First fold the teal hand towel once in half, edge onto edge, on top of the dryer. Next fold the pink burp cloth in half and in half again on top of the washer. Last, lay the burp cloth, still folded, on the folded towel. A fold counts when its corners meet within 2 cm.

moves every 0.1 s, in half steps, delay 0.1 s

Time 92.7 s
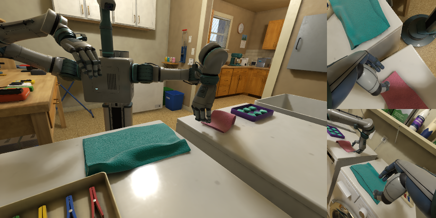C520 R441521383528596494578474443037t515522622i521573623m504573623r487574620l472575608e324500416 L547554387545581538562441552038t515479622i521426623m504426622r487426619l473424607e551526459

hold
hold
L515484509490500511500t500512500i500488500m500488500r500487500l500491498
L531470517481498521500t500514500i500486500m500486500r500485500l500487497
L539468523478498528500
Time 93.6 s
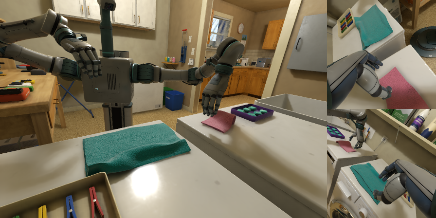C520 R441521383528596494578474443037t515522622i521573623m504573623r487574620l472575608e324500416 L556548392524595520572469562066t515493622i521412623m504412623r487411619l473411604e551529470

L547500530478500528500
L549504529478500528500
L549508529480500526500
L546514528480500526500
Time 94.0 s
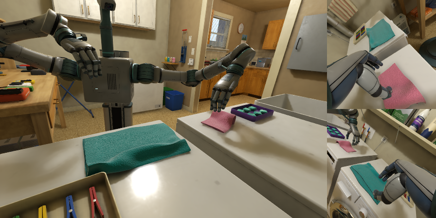C520 R441521383528596494578474443037t515522622i521573623m504573623r487574620l472575608e324500416 L565548398504600503576495565066t515493622i521412623m504412623r487411619l473411604e549533478

L542522527481500523500
L525534516489500513500
L507540502
L494534493500500500500
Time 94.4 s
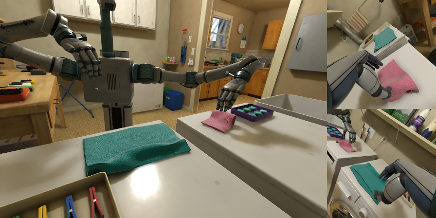C520 R441521383528596494578474443037t515522622i521573623m504573623r487574620l472575608e324500416 L573553403488599490575515564066t515493622i521412623m504412623r487411619l473411604e548536482

L489524490
L487520489
L485518489
L485518491
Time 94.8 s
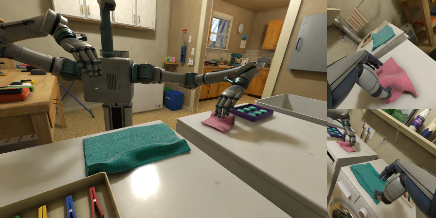C520 R441521383528596494578474443037t515522622i521573623m504573623r487574620l472575608e324500416 L571559401488599490575515564066t515493622i521412623m504412623r487411619l473411604e548538483

L487518491
L492518492
L492516494
L495510497
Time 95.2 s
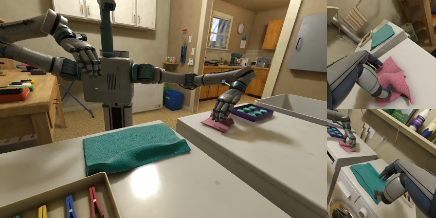C520 R441521383528596494578474443037t515522622i521573623m504573623r487574620l472575608e324500416 L568563399489599490575515564066t515493622i521412623m504412623r487411619l473411604e548538484

hold
hold
L502502500t501500500
L510502506
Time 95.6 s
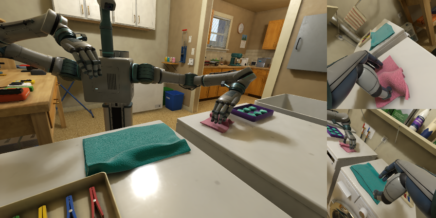C520 R441521383528596494578474443037t515522622i521573623m504573623r487574620l472575608e324500416 L568564398489599490575515564066t515493622i521412623m504412623r487411619l473411604e548539484

L520504516
L526504522
L526504522
L526506522
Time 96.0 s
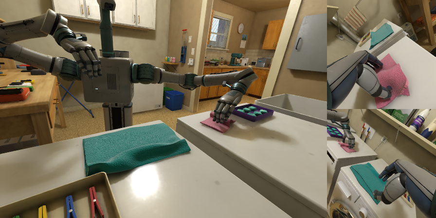C520 R441521383528596494578474443037t515522622i521573623m504573623r487574620l472575608e324500416 L571564401489599490575515564065t515492622i521412623m504412623r487411619l473411604e548539484

L526506522t500502501
L528506522t500503501
L528506522500498502500t500504501
L520508516t500505500
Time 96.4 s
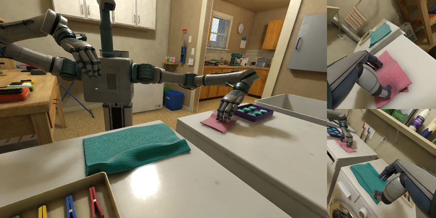C520 R440521383528596494578474443037t515522622i521573623m504573623r487574620l472575608e324500416 L576565406489599489575515564063t515490622i521412623m504412623r487411619l473411604e547538484

Lt500506500
Lt500507500
Lt500508500
Lt501509500
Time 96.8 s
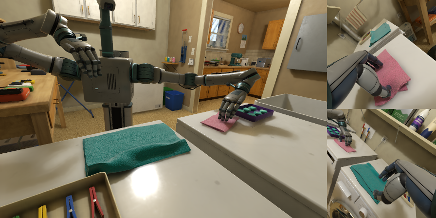C520 R440521383528596494578474443037t515522622i521573623m504573623r487574620l472575608e324500416 L579565408488599490575516565063t515490622i521412623m504412623r487411619l473411604e547538484

hold
L502498500t500502500i500505500m500505500r500506500l500504501
L504486501t500500501
L502478500504500499500t500499500
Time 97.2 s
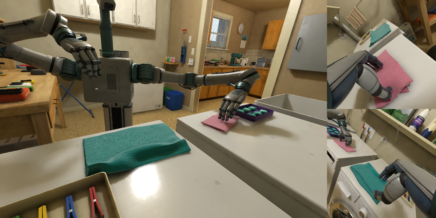C520 R441521383528596494578474443037t515522622i521573623m504573623r487574620l472575608e324500416 L579564408489599490575515565063t515493622i521415623m504414623r487414619l473413605e548538484

L495470495506502492500t500497500m500502500
L482470486509502487500t500496500l500499500
L470480479513500484500t500497500i500502500r500501500l499500500
L470490479513500486500t500495500i500506500m500502500r500507500l500507502
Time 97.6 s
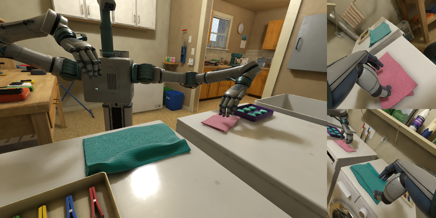C520 R441521383528596494578474443037t515522622i521573623m504573623r487574620l472575608e324500416 L577558406495600496576507565057t515489622i521417623m504417623r487417619l473415605e548536483

L484496487506500492500t500499500i500500501m500501500r501500500l500501500
Li500498500m499500500r500498500
L500500500t500501500i500497500m500499500r500496500
hold
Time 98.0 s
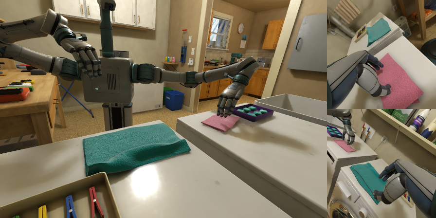C520 R441521383528596494578474443037t515522622i521573623m504573623r487574620l472575608e324500416 L574557404500600500576500565055t515488622i521418624m504418623r487418619l473416606e548535482

L508500498500498500500
L530502497500496500500
L547502497500492500500
L552504495499492502500
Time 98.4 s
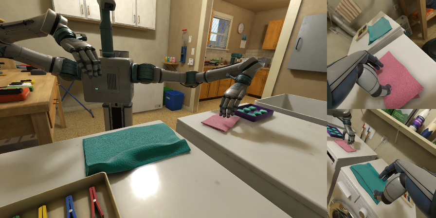C520 R441521383528596494578474443037t515522622i521573623m504573623r487574620l472575608e324500416 L578558404499600500574500567055t515488622i521418623m504417623r487417619l473416606e549535481

L546508493498494500500
L535516491500496500500
L522524490
L514526490500498498500
